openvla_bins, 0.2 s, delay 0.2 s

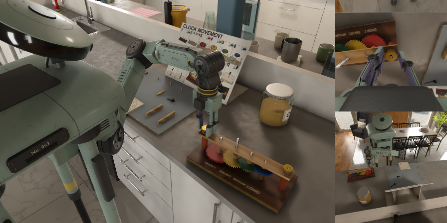R 134 54 911, 5 80 60, -65 -43 62, 37. Base. Camera 719, -5 -80 -60

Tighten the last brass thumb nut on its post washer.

128 128 128 124 59 76 79 128 128 128
